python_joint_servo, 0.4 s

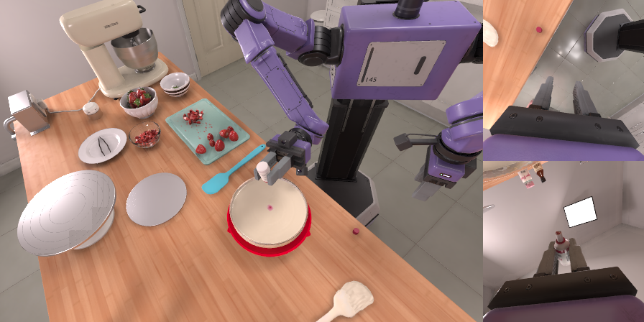R joints 146 44 15 130 -29 110 -71, 564 -358 1139, 86 -49 13, 46 86 19, 25. L joints 131 4 52 78 -15 -88 148, 517 -4 1066, 0 0 -100, -94 34 0, 40. Torso joints 755. Camera 883 -318 1593, -61 -17 -78, -15 98 -10
right.servo_j([2.551, 0.767, 0.267, 2.267, -0.504, 1.919, -1.245])
right.gripper.move(0.025)
left.servo_j([2.283, 0.068, 0.913, 1.360, -0.261, -1.534, 2.584])
left.gripper.move(0.040)
torso.move(0.755)

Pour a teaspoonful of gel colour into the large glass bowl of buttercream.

right.servo_j([2.563, 0.879, 0.300, 2.278, -0.473, 1.844, -1.136])
right.gripper.move(0.018)
